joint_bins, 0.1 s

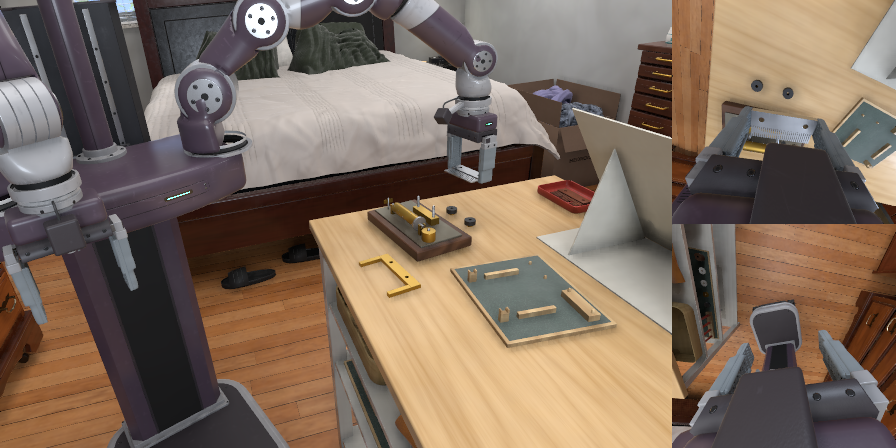R joints -15 3 27 119 0 30 15, 335 -112 185, 0 0 -100, 0 -100 0, 94. L joints 62 45 18 64 0 52 19, 297 635 131, 0 -1 -100, 99 -16 0, 87. Torso joints 702. Base. Camera 925 -123 505, -75 49 -45, 58 81 -7

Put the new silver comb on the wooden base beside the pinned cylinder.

128 128 128 128 128 128 128 255 128 121 131 135 128 125 128 207 128 128 128 128
